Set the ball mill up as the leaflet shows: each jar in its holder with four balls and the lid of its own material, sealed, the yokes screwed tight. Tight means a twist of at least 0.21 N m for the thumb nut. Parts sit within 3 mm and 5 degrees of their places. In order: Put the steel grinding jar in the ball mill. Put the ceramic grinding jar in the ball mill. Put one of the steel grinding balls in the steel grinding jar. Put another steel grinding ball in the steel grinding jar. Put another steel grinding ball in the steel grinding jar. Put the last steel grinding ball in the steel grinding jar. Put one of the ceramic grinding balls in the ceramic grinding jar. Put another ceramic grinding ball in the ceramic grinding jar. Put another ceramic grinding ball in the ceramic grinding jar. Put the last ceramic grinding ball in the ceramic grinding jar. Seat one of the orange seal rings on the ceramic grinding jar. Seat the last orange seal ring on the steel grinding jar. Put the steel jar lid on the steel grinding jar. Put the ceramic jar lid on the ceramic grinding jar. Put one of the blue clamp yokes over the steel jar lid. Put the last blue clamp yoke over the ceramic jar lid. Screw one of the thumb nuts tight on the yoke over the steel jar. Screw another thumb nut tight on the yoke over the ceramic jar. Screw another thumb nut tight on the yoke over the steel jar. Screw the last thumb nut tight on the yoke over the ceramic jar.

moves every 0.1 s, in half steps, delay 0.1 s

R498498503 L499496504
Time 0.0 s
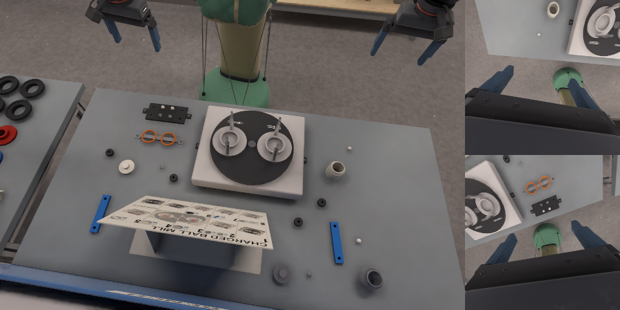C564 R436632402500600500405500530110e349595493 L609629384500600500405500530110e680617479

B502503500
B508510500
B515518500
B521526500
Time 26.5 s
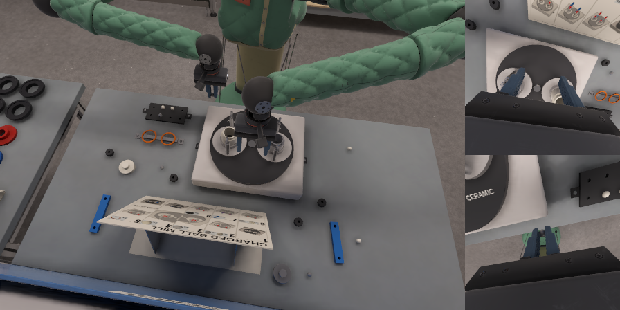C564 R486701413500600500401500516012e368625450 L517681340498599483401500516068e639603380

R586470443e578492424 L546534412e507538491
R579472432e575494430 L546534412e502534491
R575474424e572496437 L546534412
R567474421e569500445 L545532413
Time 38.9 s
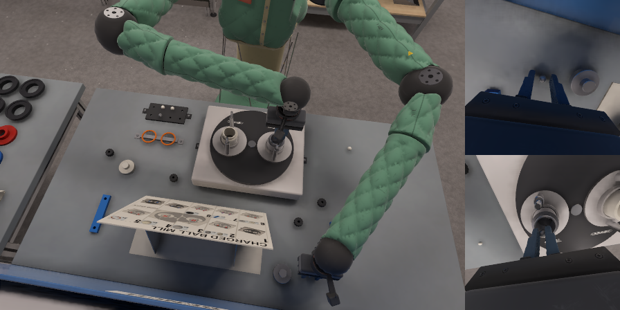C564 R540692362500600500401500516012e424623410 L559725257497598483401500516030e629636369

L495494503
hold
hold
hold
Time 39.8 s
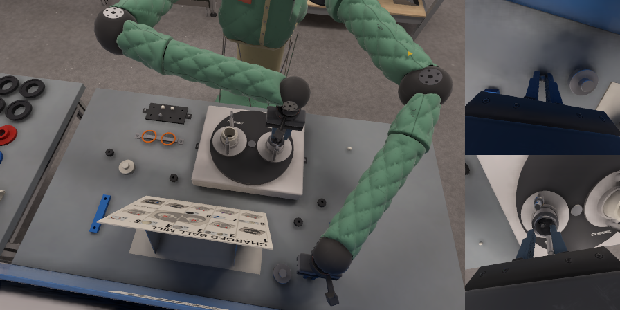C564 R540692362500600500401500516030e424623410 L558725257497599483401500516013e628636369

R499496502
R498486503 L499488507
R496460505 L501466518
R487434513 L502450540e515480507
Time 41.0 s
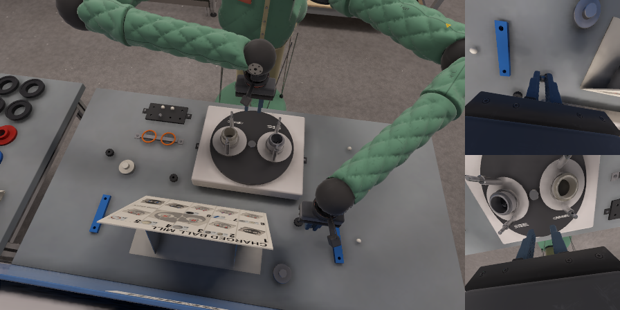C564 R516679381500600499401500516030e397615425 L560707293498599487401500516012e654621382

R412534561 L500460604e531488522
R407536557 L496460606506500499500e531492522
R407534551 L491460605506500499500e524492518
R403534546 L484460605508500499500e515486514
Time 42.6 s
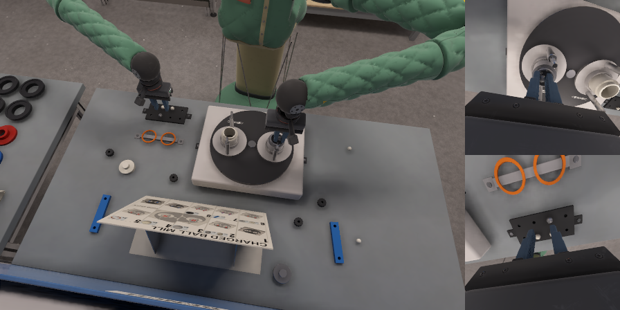C564 R432712407501600500401501516030e343637495 L539691358500600500401500516012e660610388

R493518502 L502502501
hold
hold
hold
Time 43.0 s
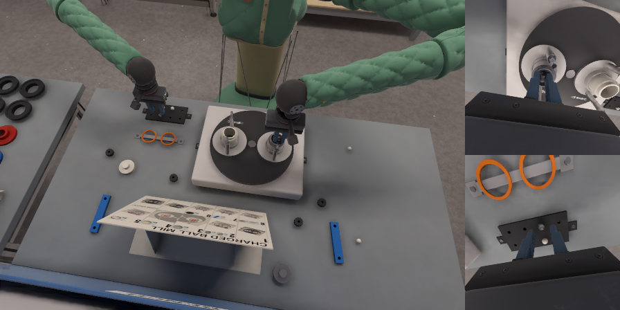C564 R428717406500600500401500516030e343639497 L539691358500600500401500516012e660609388

hold
hold
R504496501 L503498502
hold
hold
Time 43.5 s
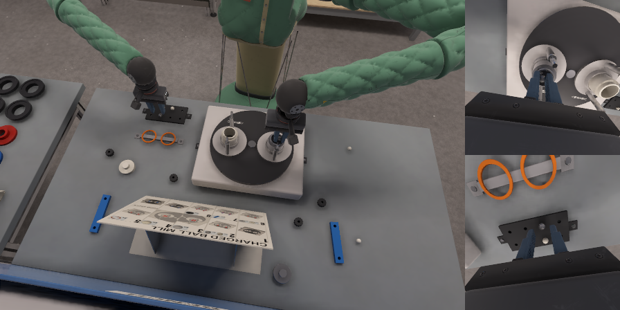C564 R429716406500600500401500516030e343639496 L539691358500600500401500516012e660609388

L502498501
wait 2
R502510501 L502500501
R502526501 L503504500
R502532501 L503506500
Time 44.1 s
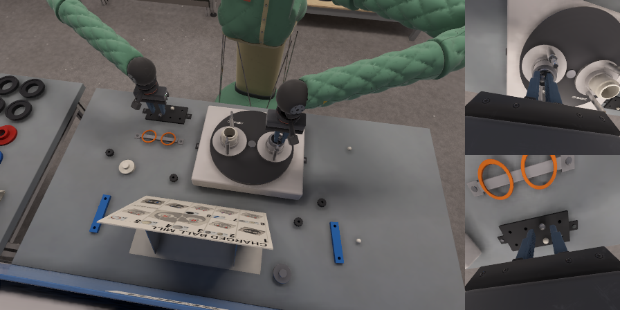C564 R429717406500600500401500516030e343639496 L540691358500600500401500516012e660609388

R502526501
R502514501 L502500501
hold
R502498501
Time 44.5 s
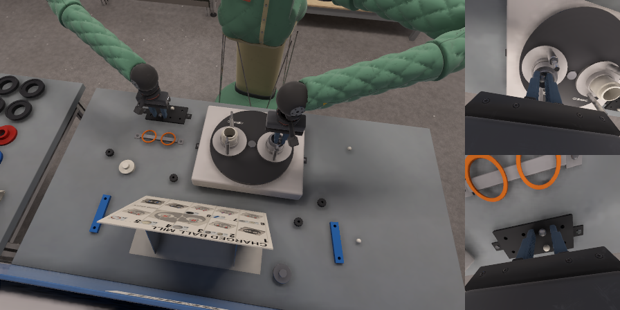C564 R429723406500600500401500516030e343642495 L540692358500600500401500516012e660610388

hold
R502498501500500500470 L502496501500500500518
hold
hold
R500496503 L500498503
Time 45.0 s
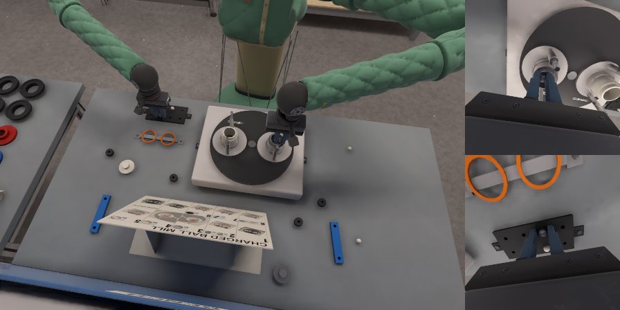C564 R429724406500600500401500516014e343642495 L540692358500600500401500516021e660610388

R500494503
R504476501 L510482503
R510452500 L525466504
R533432500 L552476508
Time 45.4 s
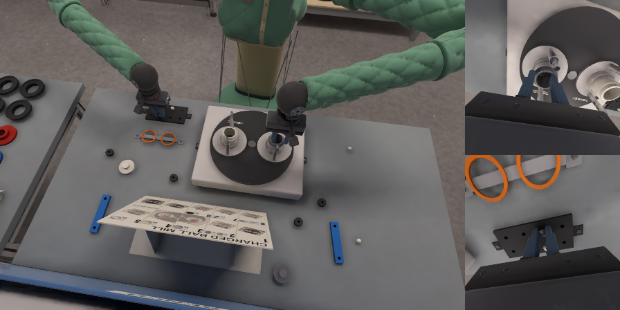C564 R429722406500600500401500516013e343642495 L540691358500600500401500516030e661610389

R560424501e517468452 L581500513e559518538
R580434499e525468433 L594520513e568528546
R592446496e532476421 L597530510e567536547
R599458496e538482413 L595536511e567544550
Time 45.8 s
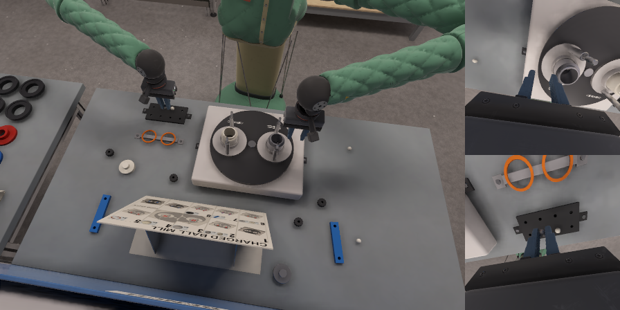C564 R440707406500600500401500516012e346635488 L555690360500600500401500516030e674613398

R599466496e542484411 L590534512e562540551
R599468494e548484406 L591534513e558540556
R599468491e554484405 L591532513e556540559
R598468485e561486406 L593534514e556544562
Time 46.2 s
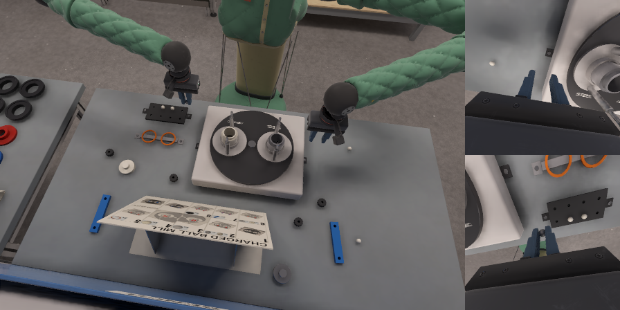C564 R462700405500600500401500516012e355630469 L576698362499600500401499516030e690622412

R598466478e565484407 L591534513e550542562
R596468471e573486407 L591534513e548540565
R590470466e571486416 L587532512
R589468458e578486416 L584534512
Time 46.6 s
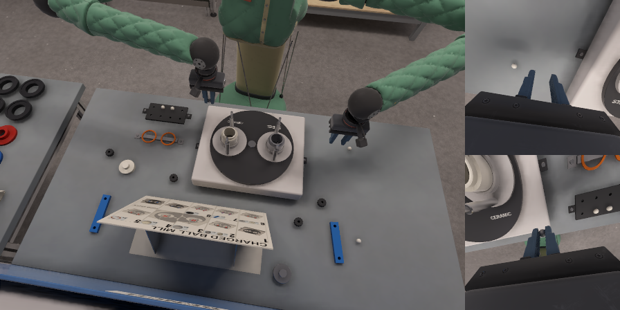C564 R483693400500600500401500516012e368626450 L596706364499600500401499516030e704632428

R586470455e578488424 L577536512501500498500
R585470450e581490426 L557536509
R580470446e580490433 L526530505
R580470440e583490436 L508518503
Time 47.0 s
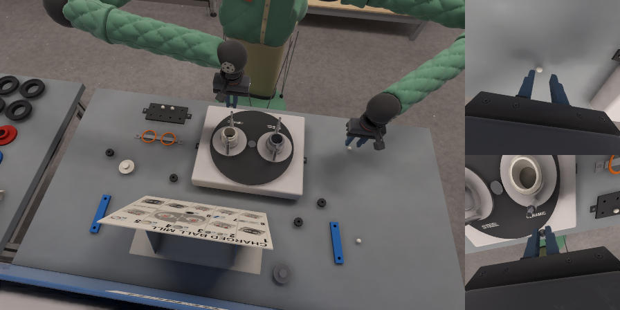C564 R503687390500600500401500516012e385622433 L612715366500600501401499516030e711639442

R576474438e585494440 L500504503
R578474436e584494444
R576478438 L499496504
R574494441
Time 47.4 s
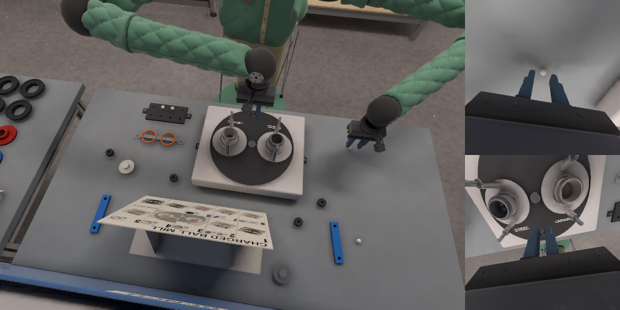C564 R521682376500600501401500516012e403619421 L614718366500600501401500516030e712640443

R572514444
R552532459
R525544481
R504538495
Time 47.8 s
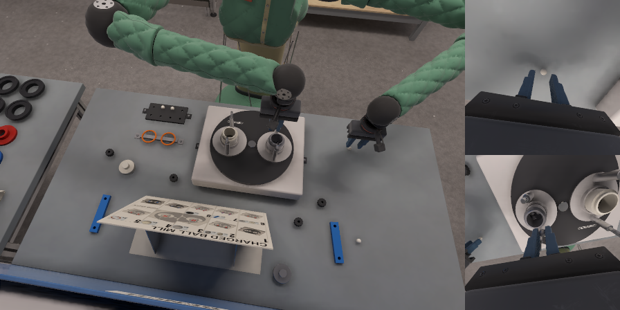C564 R536684364500600501401500516012e419621412 L614718366500600501401500516030e712640442

R497522500
hold
R500500503
hold
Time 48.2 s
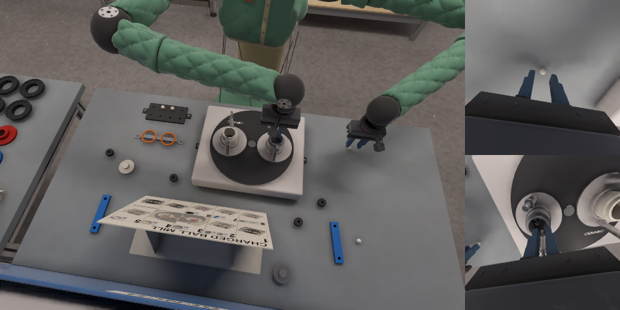C564 R536690363500600500401500516012e420625411 L613718366500600500401500516030e712640443

hold
hold
hold
R498498503
R495498503 L496496502
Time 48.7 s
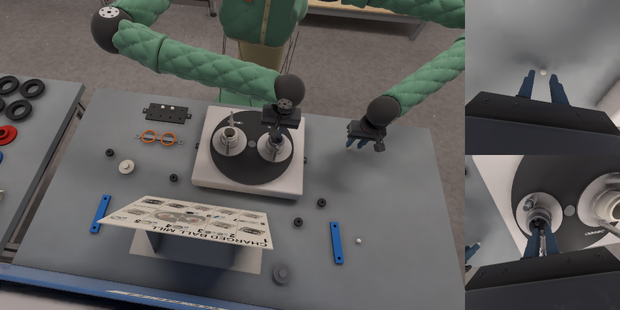C564 R537690363500600500401500516012e420625411 L614718366500600500401500516030e712640443

hold
R498496503 L498496503
hold
hold
R501502506
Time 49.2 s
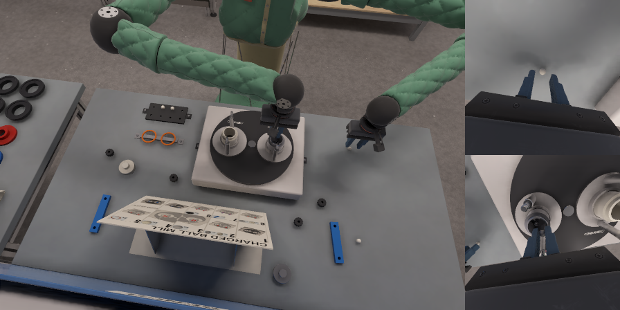C564 R536691363500600500401500516012e419625411 L613718366500600500401500516030e712640442

R502506504
R500504503
R500500503
hold
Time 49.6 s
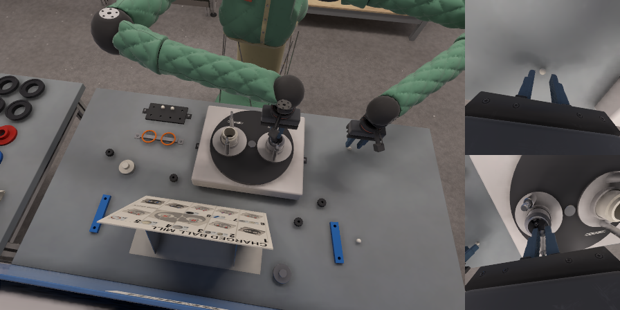C564 R537692363500600500401500516012e420625411 L613718366500600500401500516030e712640442

R498498503
R498498503
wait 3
R499496502500500500518
hold
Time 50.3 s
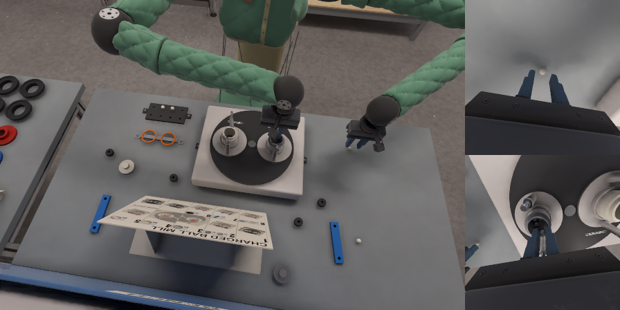C564 R537692363500600500401500516012e420626411 L613718366500600500401500516030e712640442

hold
hold
hold
hold
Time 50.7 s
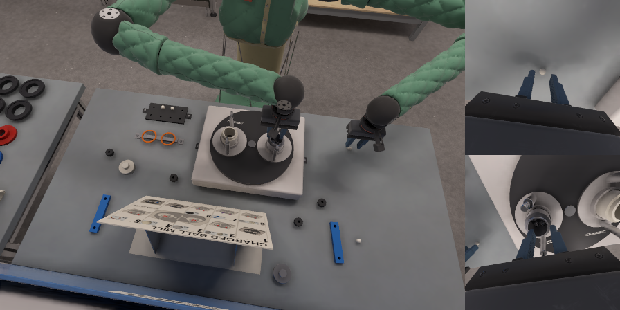C564 R537692363500600500401500516030e420625411 L613718366500600500401500516030e712640442

R499484504
R498458506
R486434515e494466508
R471422531
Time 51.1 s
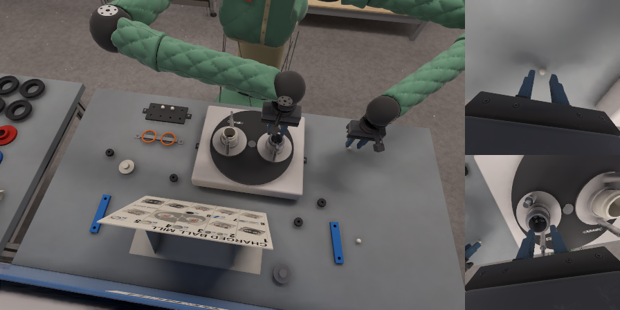C564 R536686364500600500401500516030e419624411 L613718366500600501401500516030e712640442

R455434548
R437460565
R429492571500500500500
R428512573
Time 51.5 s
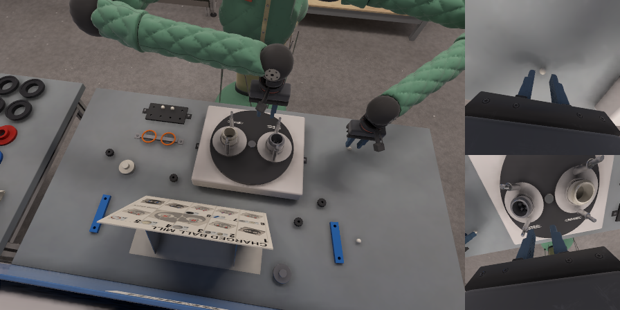C564 R525676374500600500401500516030e409616418 L613718366500600500401500516030e712640442

R428526573e432516541
R428532573e429518546
R427532570e433522547
R425532566e433528549
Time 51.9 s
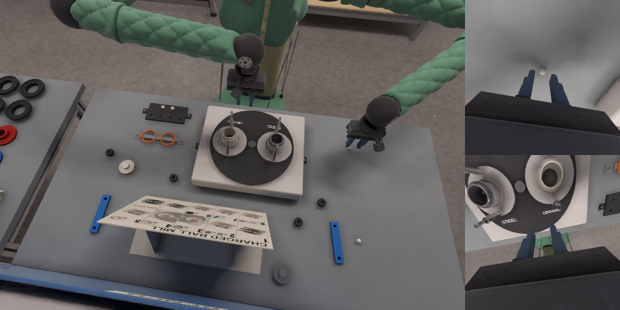C564 R510681389500600499401500516030e392618428 L613718366500600500401500516030e712640442

R422534564e431528555
R420534560e433530559
R418534553e434526565
R413536546
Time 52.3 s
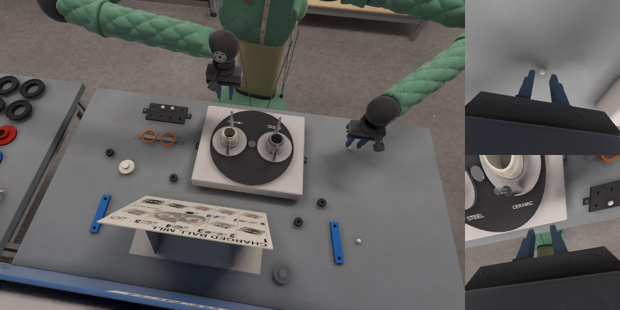C564 R493689402500600499401500516030e376623442 L613718366500600500401500516030e712640442

R411538542
R409538535
R407536529e444528581
R407536521e449520582
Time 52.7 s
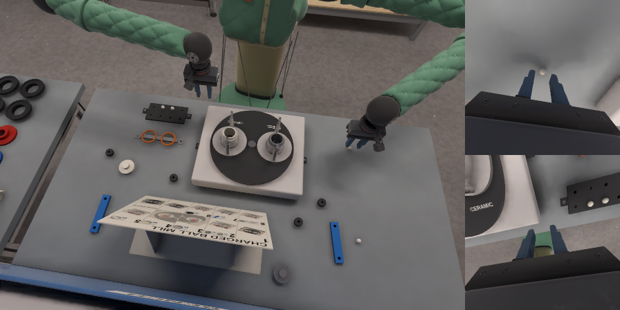C564 R473698410500600500401500516030e360629460 L613718366500600500401500516030e712640442

R406538516
R405540514
R408538514
R415540512
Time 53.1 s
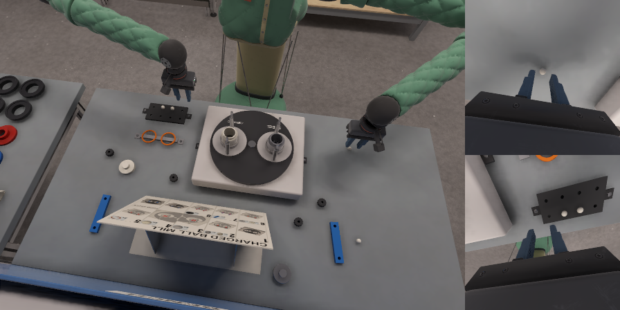C564 R453707413500600500401500516030e349635480 L613718366500600500401500516030e712640442

R433540508e479516552
R459536506
R482524504
R495512503
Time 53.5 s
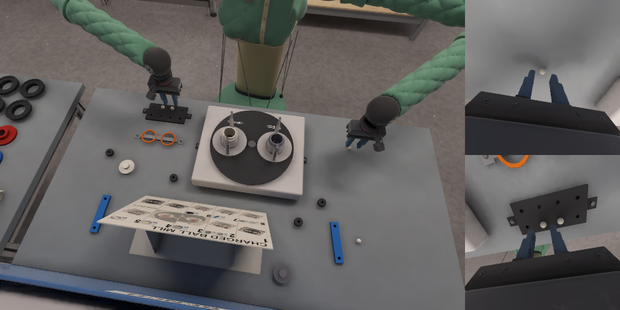C564 R441715415500600500401500516030e344638492 L613718366500600500401500516030e712640442

hold
hold
hold
R499512502
R499528502
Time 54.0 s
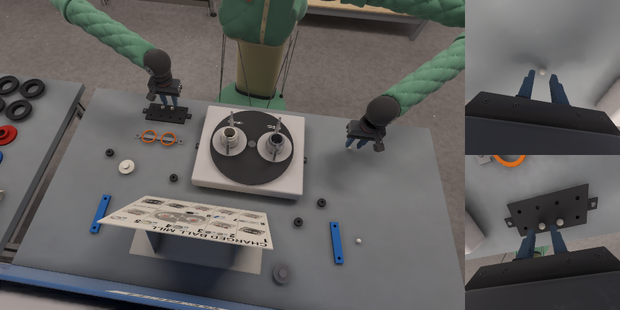C564 R440716415500600500401500516030e344639493 L613718366500600500401500516030e712640442

R499532502
R499526502
R500514503
hold
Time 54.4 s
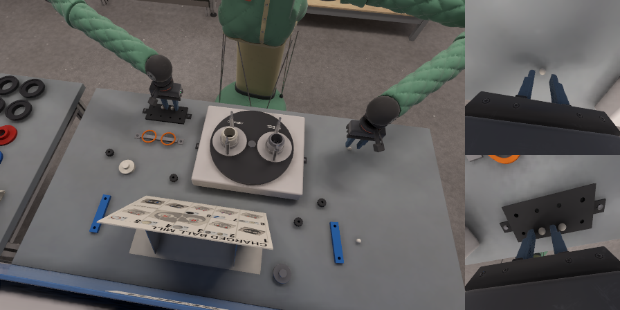C564 R440723415500600500401500516030e344642492 L613718366500600500401500516030e712640442

hold
R499498502
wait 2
R499498502
R500498500
hold
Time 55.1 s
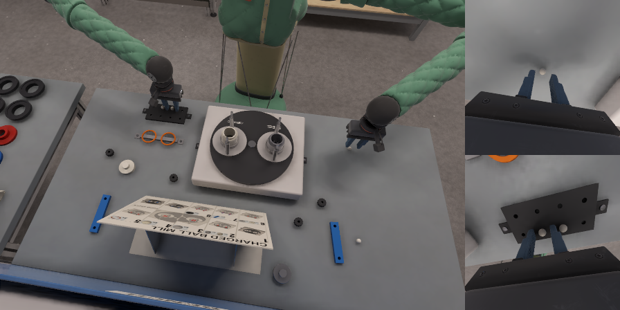C564 R440723415500600500401500516030e344643492 L613718366500600500401500516030e712640442

hold
hold
R499498502500500500470
hold
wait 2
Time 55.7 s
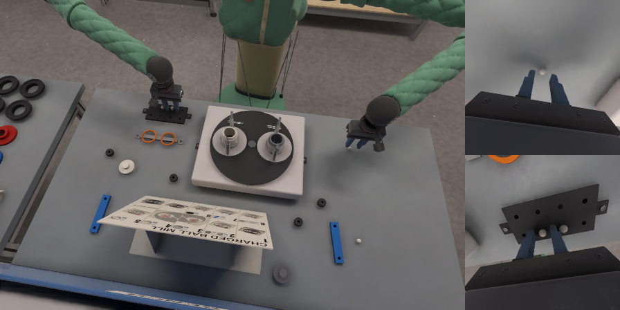C564 R441723414500600500401500516020e344643492 L613718366500600500401500516030e712640442

hold
R499498504
R503484500
R508458493
R524440478e514472463 Le496496489
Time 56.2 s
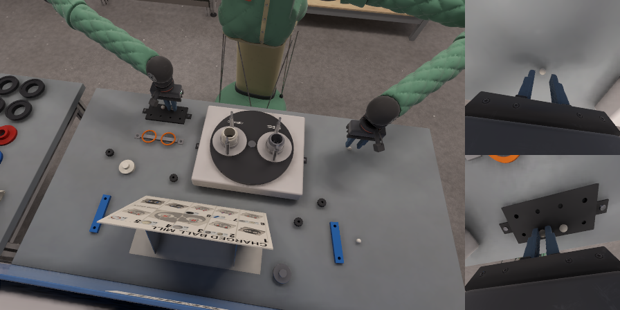C564 R441722414500600500401500516013e344642491 L613718366500600500401500516030e712640442

R549436460e528470428
R566442445e540472407 Le497494488
R573448435e546476399
R575454434e554476398
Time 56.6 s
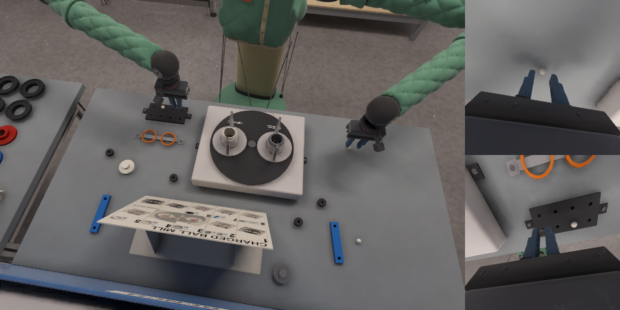C564 R451710406500600500401500516012e349636479 L613718367500600501401500516030e712641443

R575460437
R576454435
R577452434
R576456435
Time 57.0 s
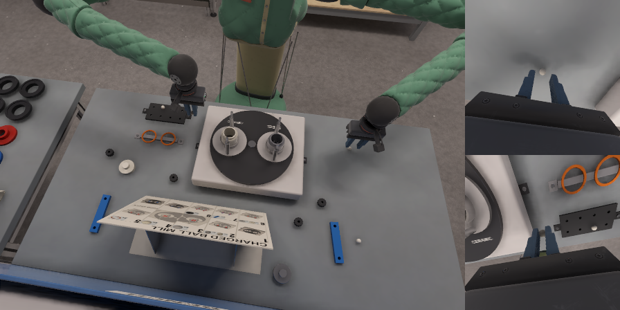C564 R467700391500600500401500516012e361631458 L613718366500600501401500516030e712641442

R575458434e570480417
R576458435e577480418
R575458437e576482425
R568470442e573492433
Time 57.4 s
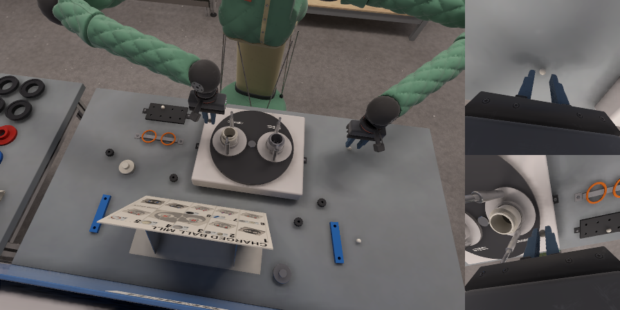C564 R484691376500600501401500516012e376626441 L613718366500600500401500516030e712640442

R551490454e559504447
R528508474e535510469
R512514491
R500510500
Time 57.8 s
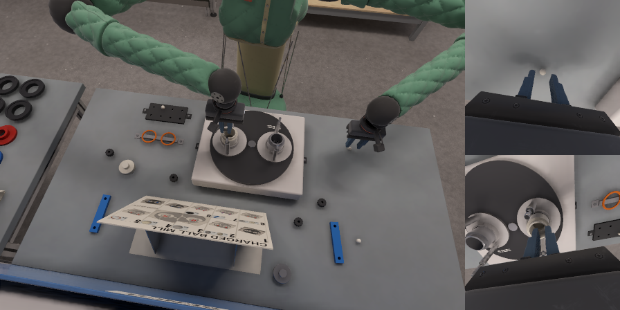C564 R496689366500600500401500516012e388624431 L613718366500600501401500516030e712640442

hold
hold
hold
hold
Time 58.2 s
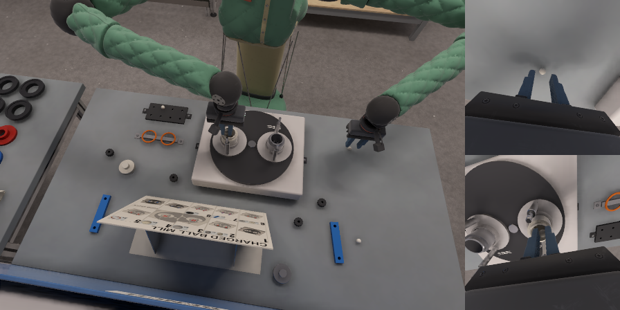C564 R496691365500600500401500516012e388625430 L613718366500600500401500516030e712640442

R499502504 L498512503
R499506504 L498528503
L499532504
R499502502 L500526503
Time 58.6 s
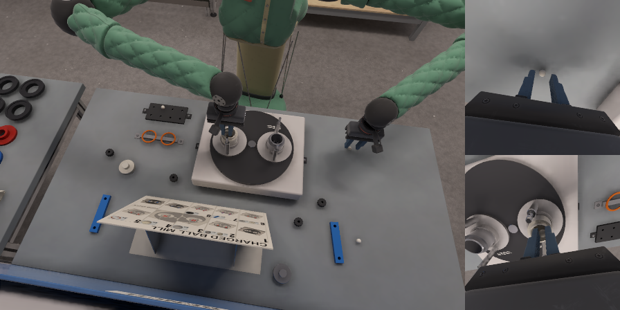C564 R496692366500600500401500516012e388626430 L613721366500600501401500516030e711640442

L500512503
hold
hold
hold
